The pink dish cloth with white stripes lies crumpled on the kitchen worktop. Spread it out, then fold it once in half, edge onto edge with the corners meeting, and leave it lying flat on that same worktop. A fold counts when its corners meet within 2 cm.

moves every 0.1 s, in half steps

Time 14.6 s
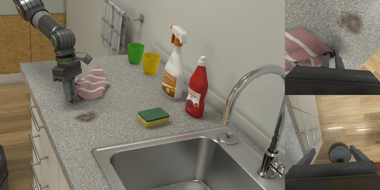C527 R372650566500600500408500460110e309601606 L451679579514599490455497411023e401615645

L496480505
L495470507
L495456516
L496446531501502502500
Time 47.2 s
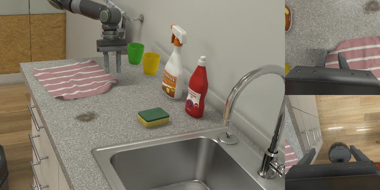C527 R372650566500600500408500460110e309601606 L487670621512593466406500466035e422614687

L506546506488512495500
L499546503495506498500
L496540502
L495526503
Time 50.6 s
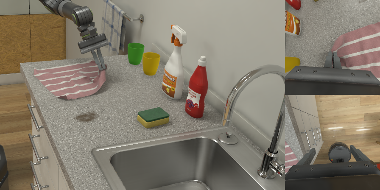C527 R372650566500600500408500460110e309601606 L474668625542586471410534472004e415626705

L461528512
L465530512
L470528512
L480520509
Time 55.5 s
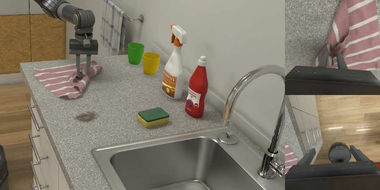C527 R372650566500600500408500460110e309601606 L455676632500600500401500485027e415626694

L496534502
L496518502500500500490
L494506501
L491500500500500500490
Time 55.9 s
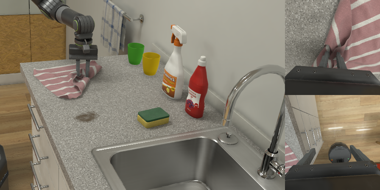C527 R372650566500600500408500460110e309601606 L455681632500600500401500485017e413628693

L491498500500500500490
L491496500500500500491
L491496500500500500493
L491498500
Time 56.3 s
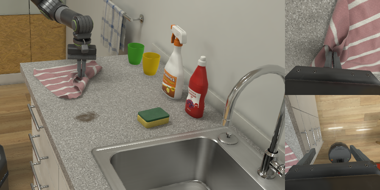C527 R372650566500600500408500460110e309601606 L454680632500600500401500486004e413628693

L492498502500500500495
L492498502
L494496501
L494496501
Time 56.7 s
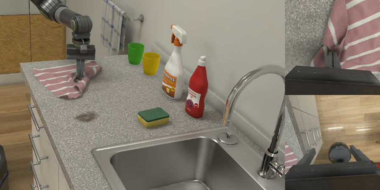C527 R372650566500600500408500460110e309601606 L453680632500600500401500486002e412629694

hold
hold
hold
L500490500
L506478499
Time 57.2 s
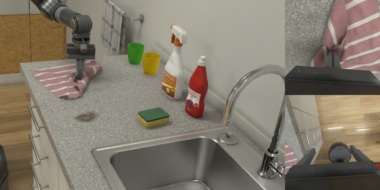C527 R372650566500600500408500460110e309601606 L453679632500600500401500486002e412629694

L512466498
L517458498
L514462497
L509474500
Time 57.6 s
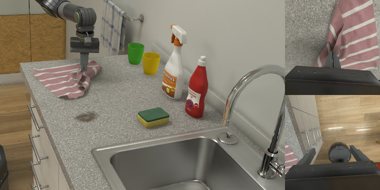C527 R372650566500600500408500460110e309601606 L457672631500600500401500486002e416624692

L503486501
hold
hold
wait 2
L508494498495496496500
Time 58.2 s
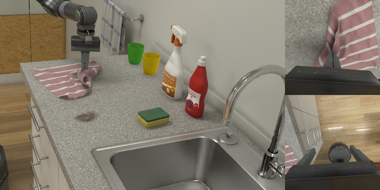C527 R372650566500600500408500460110e309601606 L457671631500600500401500486002e416624692

L523488492494494492500
L543480486489490488500
L559476479482486483500
L569480477478484480500
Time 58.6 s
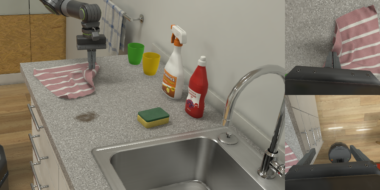C527 R372650566500600500408500460110e309601606 L467668628509599492403507478002e418621692

L574488476478484480500
L574504474480484479500
L574516474479482477500
L570524474477482478500
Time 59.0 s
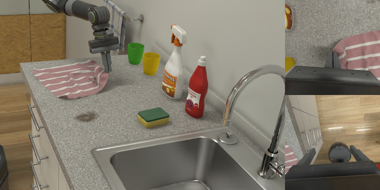C527 R372650566500600500408500460110e309601606 L484669622525594478408516464002e420618688

L561526479477484478500
L552526483479484477500
L543526486480484479500
L528518489485488485500
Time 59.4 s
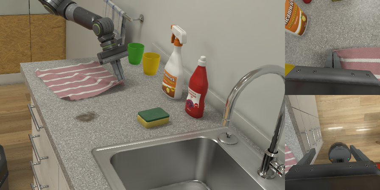C527 R372650566500600500408500460110e309601606 L497675617542585468416522450002e418619684

L515510494491492491522
L504502498494496494500
L498496501498498496530
L497492504
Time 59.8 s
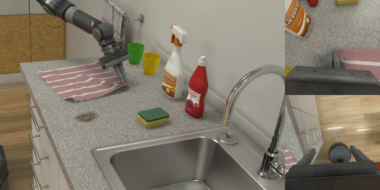C527 R372650566500600500408500460110e309601606 L499677616547582466419524446004e417620682

L495490503
L493482504
L489472506
L476458511502500504500
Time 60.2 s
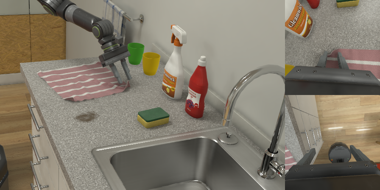C527 R372650566500600500408500460110e309601606 L499673617547581466419524446032e418620685

L459448517504500507500
L442448522506500511500
L423456525509498516500
L415460528510498519500
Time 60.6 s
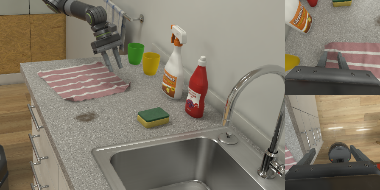C527 R372650566500600500408500460110e309601606 L487663621541586470418520446032e419620696

L412462527511498521500
L409462529512500523500
L409462529512500523500
L409462529511498521500
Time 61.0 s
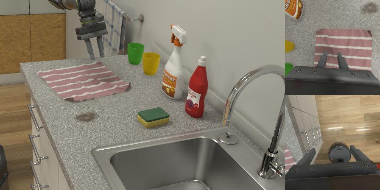C527 R372650566500600500408500460110e309601606 L468655627527594478416511447032e420618703

L409462529511498521500
L412462527511498521500
L420464525510498519500
L438474520509500516500
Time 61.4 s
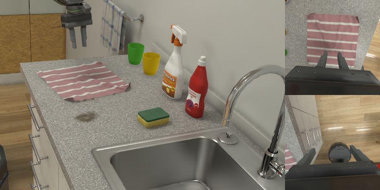C527 R371650566500600500408500460110e309601606 L450648632513598486416504446032e422615707

L459482513506500511500
L479490507
hold
hold
